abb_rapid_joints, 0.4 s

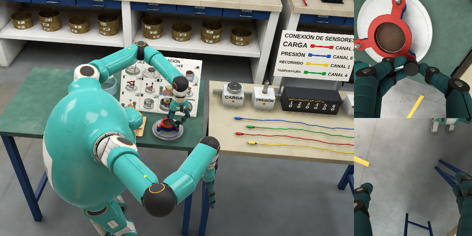R joints 65 111 -54 130 107 -81 -52, 296 -383 162, 0 0 -100, 0 100 0, 126, tips 0 -75 146, 12 74 147, -12 74 147. L joints 91 46 -77 107 -89 85 71, 408 72 85, 0 0 -100, 99 -15 0, 16, tips 0 17 145, 12 -18 147, -12 -16 147. Torso joints 484. Base. Camera -185 -1083 1260, 34 67 -66, 91 -42 4
T_ROB_R: MoveAbsJ [64.9,110.9,-54.0,130.0,107.4,-80.9,-51.8], vmax, fine, tool0;
T_ROB_R: g_MoveTo 126.1;
T_ROB_R: Set_thumb [0.0,-74.9,145.6];
T_ROB_R: Set_index [11.5,73.7,146.7];
T_ROB_R: Set_middle [-11.5,73.7,146.7];
T_ROB_L: MoveAbsJ [91.0,46.1,-76.6,107.1,-89.1,84.8,71.2], vmax, fine, tool0;
T_ROB_L: g_MoveTo 16.2;
T_ROB_L: Set_thumb [0.0,16.5,145.5];
T_ROB_L: Set_index [11.5,-18.0,146.9];
T_ROB_L: Set_middle [-11.5,-15.6,146.6];
Set_torso [484.2];
Set_base [0.0,0.0,0.0];

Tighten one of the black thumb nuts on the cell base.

T_ROB_R: MoveAbsJ [64.9,110.8,-54.0,129.9,107.4,-81.0,-51.9], vmax, fine, tool0;
T_ROB_R: Set_index [11.5,73.6,146.8];
T_ROB_R: Set_middle [-11.5,73.6,146.8];
T_ROB_L: MoveAbsJ [90.5,46.0,-75.9,107.2,-89.6,85.1,30.3], vmax, fine, tool0;
T_ROB_L: g_MoveTo 1.6;
T_ROB_L: Set_thumb [0.0,10.1,143.3];
T_ROB_L: Set_index [11.5,-9.6,144.7];
T_ROB_L: Set_middle [-11.5,-9.7,144.9];
Set_base [-0.1,-0.2,0.0];
